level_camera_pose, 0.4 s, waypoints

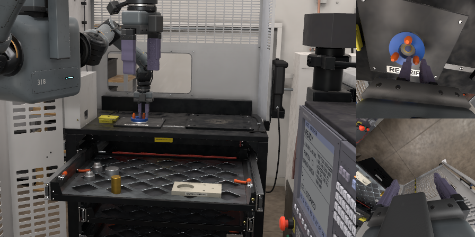R -80 98 1048, 0 100 0, -45 0 -89, 94. L -169 465 2323, 0 100 0, 99 0 -10, 25. Base. Camera 1726, 0 20 98, 100 -2 0
R480524512500600500455500411094 L458616831500600500599500490025 B500500500

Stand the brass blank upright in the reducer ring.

L456608819500600500599500490064
